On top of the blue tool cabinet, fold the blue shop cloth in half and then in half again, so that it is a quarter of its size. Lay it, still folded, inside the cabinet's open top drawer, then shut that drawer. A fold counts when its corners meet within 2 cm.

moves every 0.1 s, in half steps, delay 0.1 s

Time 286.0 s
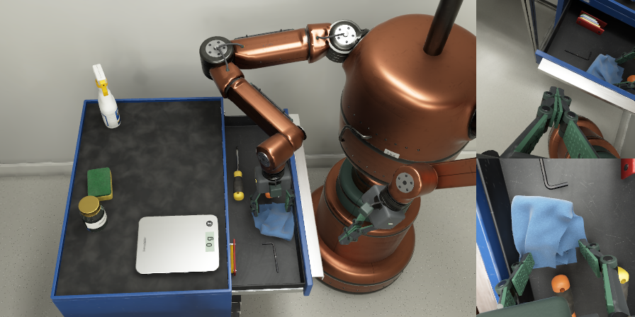C554 R533835450505600493401504484087e491762534 L578800407457590490477500597000e676686397

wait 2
R500500502501500496497
R498498502502500492504
R494494501503500486500
R494490501503500484504
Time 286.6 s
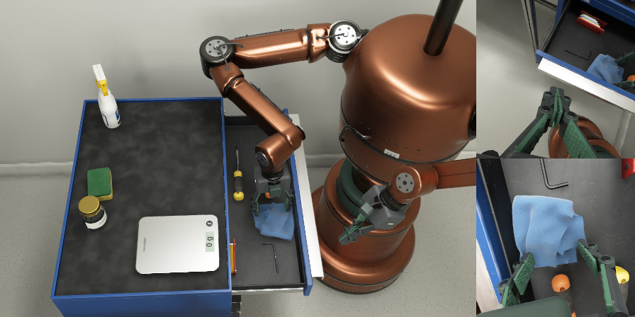C554 R533835450507600494401506484081e491762535 L579800407457590490477500597000e676686397

R494484499503500486500
R496476499502500492507
R496468499500500502500
R496464499496502509496
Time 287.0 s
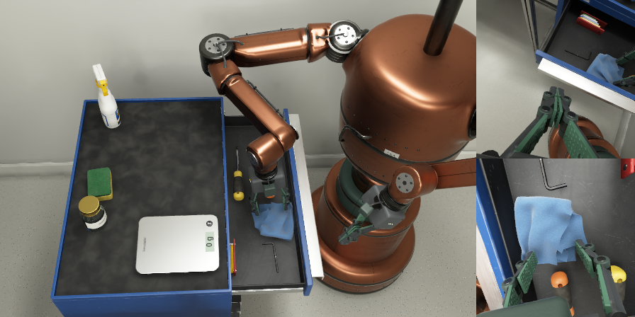C554 R532832450514599495402514484075e490761536 L578800407457590490477500597000e676686397

R489462496485508515500
R481464492474518515500
R477472493475538513500
R481484494484554509500
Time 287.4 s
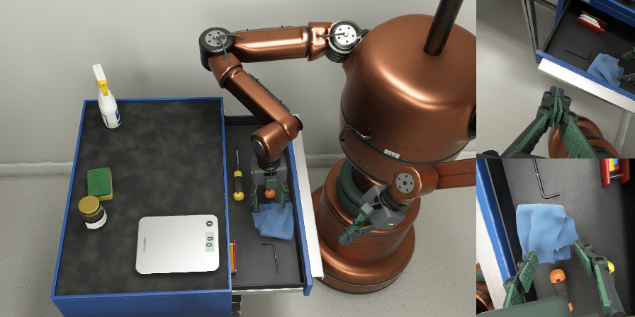C554 R530826449506599485401504490071e490757539 L578800407457590490477500597000e676686397

R483494494493570505500
R485500495498578502500e501506484
R487500495500584502500e501506474
R486500497500586502500e503506468
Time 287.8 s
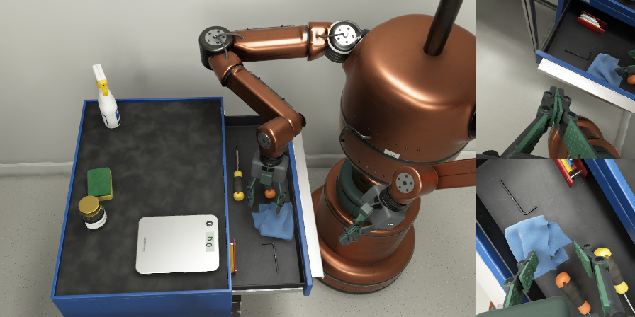C554 R527825448495598480405502531071e490758541 L578800407457590490477500597000e676686397

R487500495502586502500
R485502495502586500500
R485500495500586500500
R485500495500586502500
